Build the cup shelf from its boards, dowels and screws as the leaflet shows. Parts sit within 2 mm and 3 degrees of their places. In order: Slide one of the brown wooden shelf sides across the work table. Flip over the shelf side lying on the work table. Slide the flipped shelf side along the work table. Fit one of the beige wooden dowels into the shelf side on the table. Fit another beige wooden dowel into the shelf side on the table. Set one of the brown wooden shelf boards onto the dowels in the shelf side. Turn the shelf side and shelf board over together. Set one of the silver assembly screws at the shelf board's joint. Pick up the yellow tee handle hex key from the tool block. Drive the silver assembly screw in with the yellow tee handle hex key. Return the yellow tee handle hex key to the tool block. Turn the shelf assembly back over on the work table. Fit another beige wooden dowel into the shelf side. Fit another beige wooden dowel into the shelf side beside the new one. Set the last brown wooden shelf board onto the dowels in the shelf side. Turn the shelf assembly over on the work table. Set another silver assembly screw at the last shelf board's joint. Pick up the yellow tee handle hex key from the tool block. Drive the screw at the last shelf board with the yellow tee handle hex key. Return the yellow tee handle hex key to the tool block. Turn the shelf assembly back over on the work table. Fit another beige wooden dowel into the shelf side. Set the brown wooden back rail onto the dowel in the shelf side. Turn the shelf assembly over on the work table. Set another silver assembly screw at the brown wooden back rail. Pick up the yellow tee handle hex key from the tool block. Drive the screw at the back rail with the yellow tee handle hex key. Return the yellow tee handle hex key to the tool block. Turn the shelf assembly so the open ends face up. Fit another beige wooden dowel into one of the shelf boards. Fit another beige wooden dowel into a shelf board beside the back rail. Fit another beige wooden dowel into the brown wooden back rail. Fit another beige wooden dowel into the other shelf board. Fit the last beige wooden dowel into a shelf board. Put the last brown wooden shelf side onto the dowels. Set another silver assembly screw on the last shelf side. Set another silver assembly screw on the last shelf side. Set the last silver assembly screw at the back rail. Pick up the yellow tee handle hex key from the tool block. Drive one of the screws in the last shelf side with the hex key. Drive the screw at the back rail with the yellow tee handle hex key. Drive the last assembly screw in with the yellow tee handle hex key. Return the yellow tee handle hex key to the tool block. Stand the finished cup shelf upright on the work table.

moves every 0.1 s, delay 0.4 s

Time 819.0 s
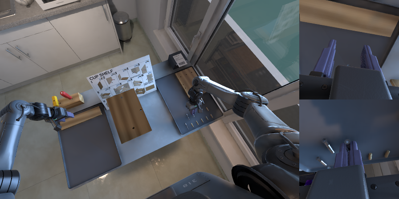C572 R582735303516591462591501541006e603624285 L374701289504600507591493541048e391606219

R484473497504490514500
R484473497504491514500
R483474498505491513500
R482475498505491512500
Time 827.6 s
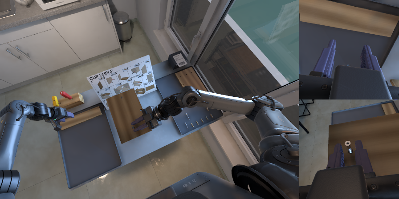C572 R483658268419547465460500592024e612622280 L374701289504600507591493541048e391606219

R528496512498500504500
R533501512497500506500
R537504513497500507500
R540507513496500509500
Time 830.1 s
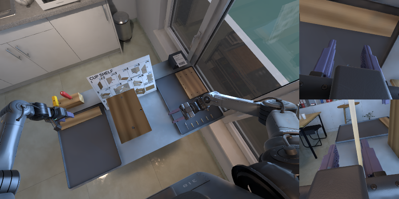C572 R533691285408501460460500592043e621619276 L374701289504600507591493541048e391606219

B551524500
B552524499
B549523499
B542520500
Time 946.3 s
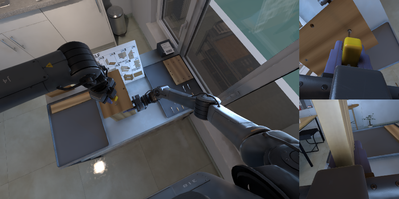C571 R461694301408499460460500592020e564634289 L460642301500600500471500404026e411546252

L499499500500448500500e499501500
L500500500500448500500e500498499
L500500500500447500500e500501499
L500499500500447499500
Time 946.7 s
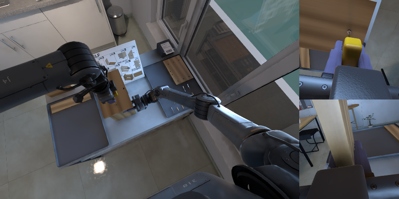C571 R461694301408499460460500592020e564634289 L459642301500600500550500414026e411547252

L499500500500461499500
L499500500500483500500
L500500500
hold
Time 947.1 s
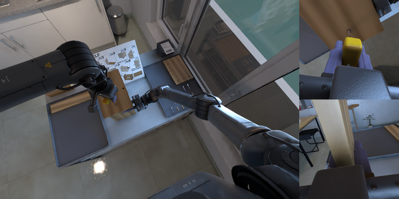C571 R461693301408499460460500592020e565634289 L459641301500600501597500477026e411546252

hold
hold
hold
L500501500500501500500
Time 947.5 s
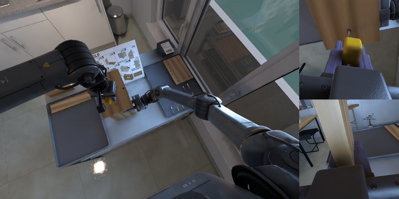C571 R461693301408499460460500592020e565634289 L459641301500600501600500502026e410549252

L500502500
L500503500e501498501
L499503500
L499503500
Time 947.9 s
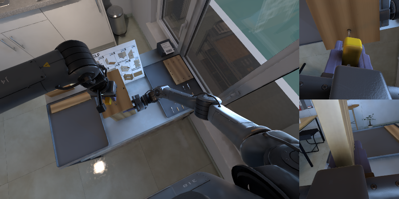C571 R461693301408499460460500592020e565634289 L459642301500600501600500502026e410549252

L499504500
hold
hold
hold
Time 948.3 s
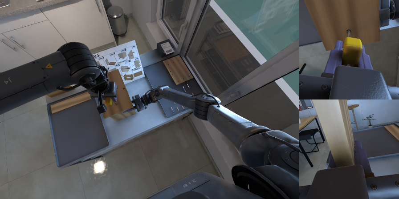C571 R461694301408499460460500592020e564634289 L459643301501600500600499501026e410549252

L499503500
L499501500
L498501500
hold
L498501500
L498502499
L498504499
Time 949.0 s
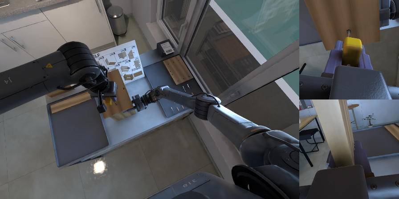C571 R461694301408499460460500592020e564634289 L459643301501600500600499501026e410549252

L498505499
hold
hold
L498503499
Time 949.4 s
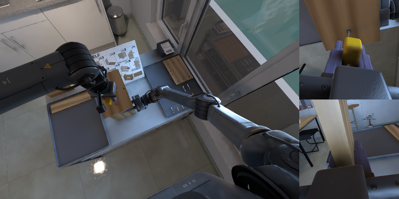C571 R461694301408499460460500592020e564634289 L459643301501600501600499501026e409549252

L497501499
L497500499
hold
L498501500
L498502500
L499503499
L499502499
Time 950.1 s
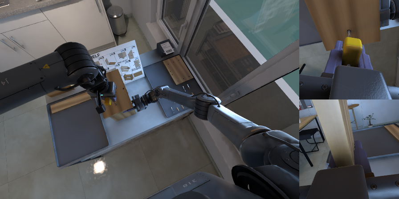C571 R461694301408500460460500592020e564634289 L459643301501600501600499501026e409549251

L498502499
hold
hold
L498504500
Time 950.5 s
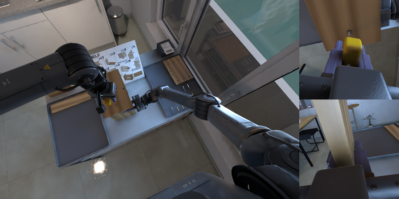C571 R461694301408500460460500592020e564634289 L459644301501600501600499501026e409550251

L498506500499503501500
L499506500500521502500
L499507499501540502500e506492502
L499507499501550501500
L499507499500551501500
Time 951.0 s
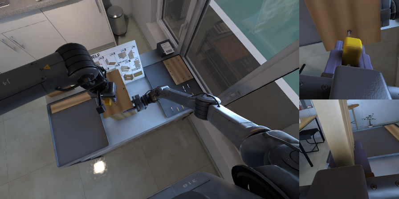C571 R461694301408499460460500592020e564634289 L459644301502600500600498500026e409550251

L499506499500540501500
L499506499501527501500
L500506499501521501500e505495502
L500506499500520501500
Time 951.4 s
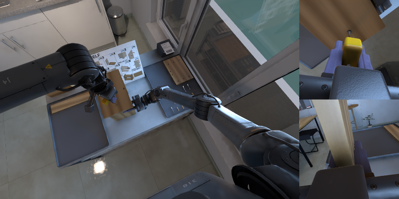C571 R461694301408500461461500592020e565634289 L459644301502600500585499448026e411547252

L500506499501521501500
L500506499501521501500
L500506499500520501500
L500506499500520501500
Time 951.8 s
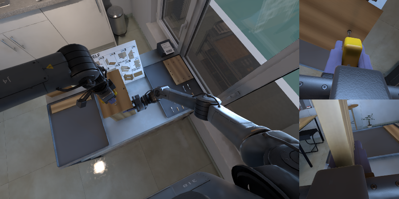C571 R461694301408500461461500592020e565634289 L459644301501600500561499421026e412544252

L500506499501520501500
L500506499501521500500
L500506499500521500500e504496501
L500506499500523501500
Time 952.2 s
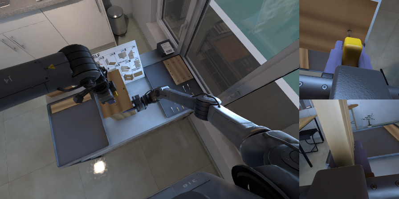C571 R461694301408500461461500592020e565634288 L459644301501600499539499408026e413543252

L500506499501534501500
L500506498501547500500
L500506499501553500500e510489501
L501507499501553501500
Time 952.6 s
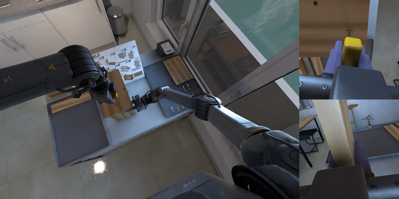C571 R461694301408500461461500592020e565634288 L459644301501600499514499401026e414541252

L501507499501553501500
L501507499501554501500e505498502
L500506499500554500500
L500506499500554500500e500502502
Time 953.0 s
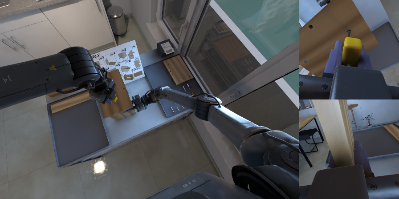C571 R461694301408500461461500592020e565634289 L459644301501600499451500413026e416536252

L500506498501554500500
L500507498501554500500e498504501
L500507499500554500500
L500507499500553500500e500504502
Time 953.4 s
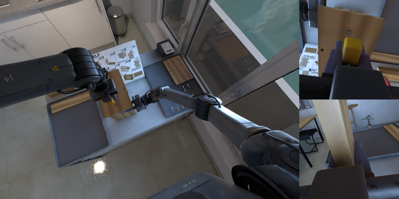C571 R461694301408500461461500592020e565634288 L459644301500600499405500470026e419533252

L500507499500554500500
L500507499500554500500e501502502
L500507498500554500500e500503501
L500507498501554500500e500504501
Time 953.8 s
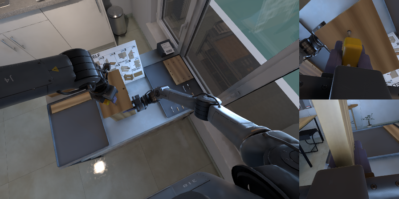C571 R461694301408500461461500592020e565634288 L459644301500600500410500544026e419533252

L500507498500554501500e501503502
L500507499500554501500e501504503
L500507499500553500500e502503503
L500507499500550500500
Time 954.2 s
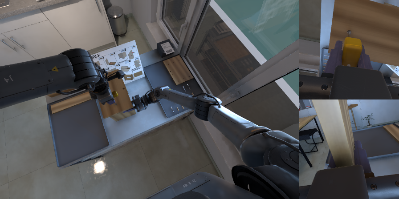C571 R461694301408500461461500592020e565634288 L459644301500600500466500594026e419533252

L500507499500533501500
L500507498500514501500
hold
hold
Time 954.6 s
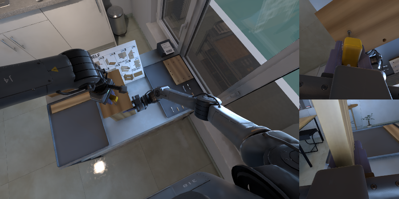C571 R461694301408500461461500592020e565634288 L459644301501600501539499592026e419533252

L500507499
hold
L500506499
L500503499500501500500
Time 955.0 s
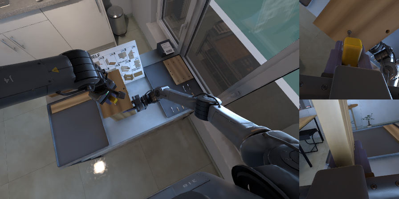C571 R461694301408500461461500592020e565634288 L459644301501600501554499584026e420532251

L500500499500499500500
L500497499
L500495500499494501500
L500496500499473501500
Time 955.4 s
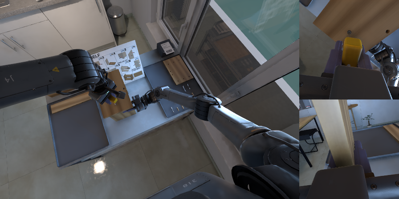C571 R461694301408500461461500592020e565634288 L459644301500600500554499584026e420532252

L500499499500455500500
L500499500500448500500
L500500500500447500500
L501500500500448500500
